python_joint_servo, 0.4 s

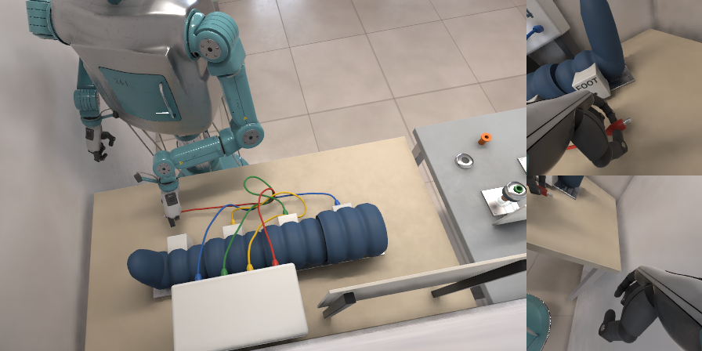R joints -42 21 -12 138 -10 -68 36, 184 -232 871, -17 3 -99, 97 -17 -17, 16, tips 17 25 106, 17 69 108, 7 44 74. L joints 14 17 -57 100 -13 -82 99, 367 70 826, 3 -26 -97, -81 -57 12, 4, tips 19 -33 106, 21 -59 108, 7 -45 63. Torso joints 430. Base. Camera 665 547 1928, -41 -16 -90, -22 97 -7
right.servo_j([-0.739, 0.363, -0.208, 2.417, -0.175, -1.179, 0.635])
right.gripper.move(0.016)
right.move_thumb(0.017, 0.025, 0.106)
right.move_index(0.017, 0.069, 0.108)
right.move_middle(0.007, 0.044, 0.074)
left.servo_j([0.238, 0.288, -0.996, 1.745, -0.226, -1.433, 1.730])
left.gripper.move(0.004)
left.move_thumb(0.019, -0.033, 0.106)
left.move_index(0.021, -0.059, 0.108)
left.move_middle(0.007, -0.045, 0.063)
torso.move(0.430)
base.move(0.000, 0.000, 0.000)

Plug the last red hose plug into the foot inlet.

right.move_thumb(0.016, 0.025, 0.106)
left.servo_j([0.218, 0.185, -0.925, 1.687, -0.276, -1.549, 1.856])
left.gripper.move(0.000)
left.move_thumb(0.020, -0.043, 0.101)
left.move_index(0.021, -0.048, 0.102)
